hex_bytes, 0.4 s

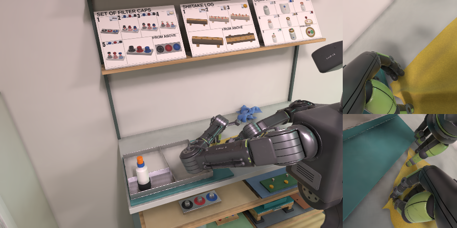R 248 682 921, -1 100 0, -46 0 89, 0, tips 18 48 121, 26 56 126, 2 48 122, -10 43 56, -22 42 51. L 187 682 1052, -1 100 2, 19 2 -98, 51, tips 15 -14 125, 24 -80 125, 6 -80 125, -10 -40 66, -21 -39 60. Base. Camera 699, -4 41 91, 100 9 0

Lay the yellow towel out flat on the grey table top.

800800800800800800FFF80080080080080080080080080080080080080080080080A80582380080080074B800800800800800800800800800800800800800800800800800800
